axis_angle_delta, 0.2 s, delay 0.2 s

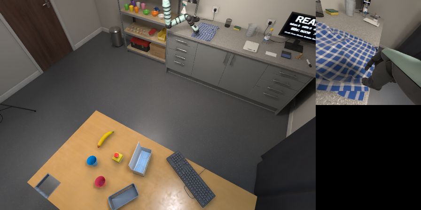R 382 194 124, -3 26 -97, 100 -5 -4, 11, tips 15 28 124, 22 65 125, 5 43 74, -11 40 66, -27 38 59. Base. Camera 1042 -2018 1442, -30 51 -80, 87 50 0

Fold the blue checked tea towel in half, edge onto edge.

position: 0.0 0.0 0.6; rotation: -0.89 0.46 -0.03 0.2; gripper: 2.5; thumb: 0.0 -0.8 0.0; index: 0.1 0.9 0.0; middle: 0.0 0.0 0.0; ring: 0.0 0.0 0.0; little: 0.0 0.0 -0.1
base: 0.0 0.0 0.0
